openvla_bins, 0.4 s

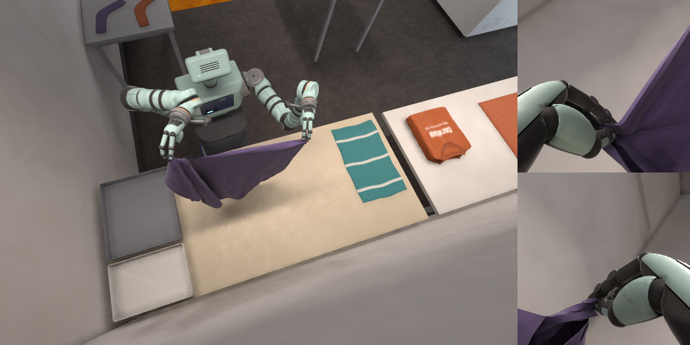R -259 -46 718, -20 98 10, -9 8 -99, 0, tips 10 43 101, 19 45 105, 2 44 104. L 166 -124 887, -6 98 17, 1 -17 98, 0, tips 12 -39 101, 19 -48 105, 3 -47 105. Base. Camera 1430, 3 -34 -94

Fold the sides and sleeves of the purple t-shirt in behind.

147 153 125 118 115 94 0 128 128 128 128 128 128 128 127 128 149 147 110 116 124 117 0 128 128 128 128 128 128 128 128 128 128 128 128
